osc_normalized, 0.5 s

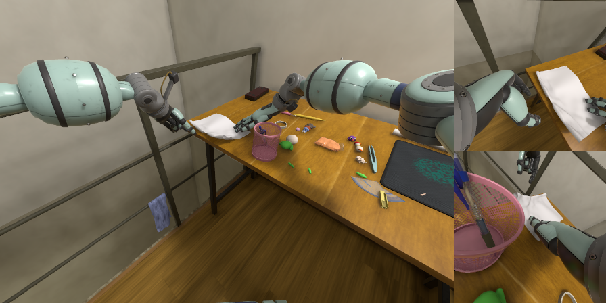R 695 -155 738, -3 -8 -100, 44 89 -8, 28, tips 55 104 74, 26 139 102, 4 154 101, -17 141 102. L 672 107 791, 8 -62 -78, -79 -52 32, 33, tips 15 -13 124, 15 -80 126, 6 -44 75, -10 -41 66. Camera 132 -4 1124, 78 -3 -63, -4 -100 0

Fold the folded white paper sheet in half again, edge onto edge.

[0.000, 0.000, 0.000, 0.000, 0.000, 0.000, 0.43, 0.000, 0.000, 0.000, 0.000, 0.000, 0.000, 0.000, 0.000, 0.000, 0.000, 0.000, 0.000, 0.119, 0.057, -0.004, -0.346, 0.098, 0.421, 0.31, 0.000, 0.000, 0.000, 0.000, 0.000, 0.000, 0.000, 0.000, 0.000, 0.000, 0.000, 0.000]
